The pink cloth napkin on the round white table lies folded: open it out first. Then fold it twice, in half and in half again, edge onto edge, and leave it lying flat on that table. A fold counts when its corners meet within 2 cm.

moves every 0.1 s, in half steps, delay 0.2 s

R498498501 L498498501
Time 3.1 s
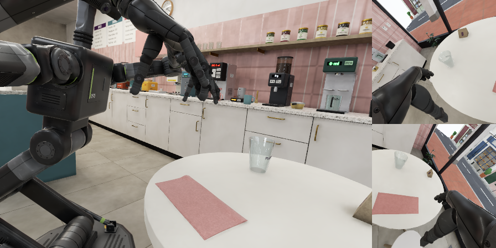C510 R493501339500600500600500503096t515488623i521606624m504606625r487607622l472604602e411496309 L515509437500600500400500497096t515512623i521394624m504394625r487393622l472396602e480474515

hold
L497498502i501500500r500511501l500502501
R498496504 Li502500500m501500500r500542494l502524507
Lm502500500r502564467l506554496
Li502500500r503552448l507562468
Lr502524453l504539454
Ll502512463
Lr500500493l500499483
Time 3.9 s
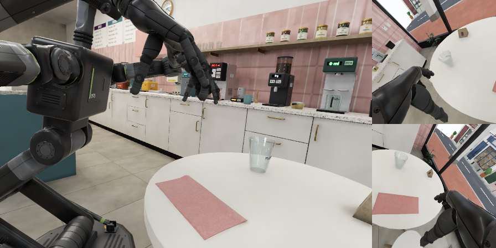C510 R493501340500600500600500503096t515488623i521606624m504606625r487607622l472604602e411495309 L515509438500600500400500497096t515512623i523395624m506394625r490460581l478458587e480474515

Lr500500498
Lr500500498
Ri501500500r500489501l500498501 Ll501500499
Ri502500500m501500500r500458494l502476507
Rm502500500r502436467l506446496
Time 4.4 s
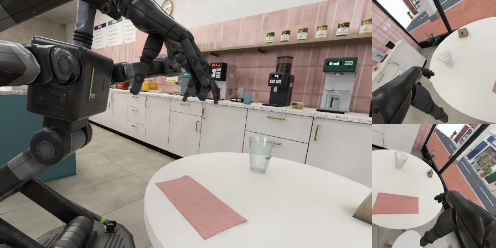C510 R493501340500600500600500503096t515488623i522605624m504606625r487600622l472603603e411495309 L515509438500600500400500497096t515512623i524395624m506394625r490460566l479461560e480474515

Rm502500500r503448447l507438468
Ri501500500r502475456l504461454
Rl502488462
Rl500500484
Rr500501495l501500495
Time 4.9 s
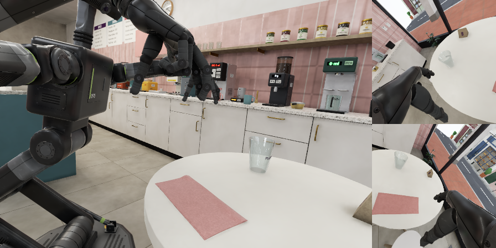C510 R493501340500600500600500503096t515488623i524605624m506606625r490539571l478538565e411495309 L515509438500600500400500497096t515512623i524395624m506394625r490460566l479461560e480474515

hold
R499500506503500501500
R500502514509502499500l500501499
R499504522514502500500
R500504531519502500500
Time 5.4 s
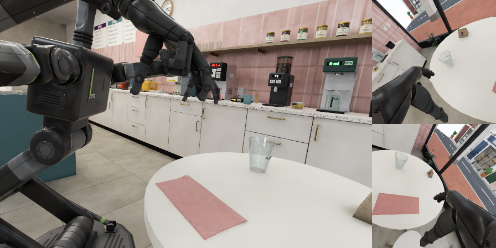C510 R494501342500600505600500502096t515488623i524605624m506606625r490540566l479539560e411496309 L515509438500600500400500497096t515512623i524395624m506394625r490460566l479461560e480474515

R498506539526504500500
R498506546533506503500e498520501
R497506552540506503500e494518501
R496504557545508507500e494524501
R494500563551510510500e498530504
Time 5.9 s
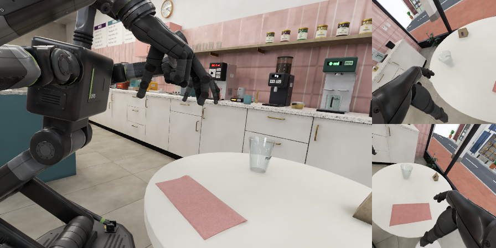C510 R494503353499595530600502498096t515488623i524605624m506606625r490540566l479539560e411500309 L515509438500600500400500497096t515512623i524395624m506394625r490460566l479461560e480474515

R492494566557512512500e497532507
R489492566560514517500e492534505
R487484565566514522500e493536507
R485476563572514528500e488538507
R484466557578516534500e485540510
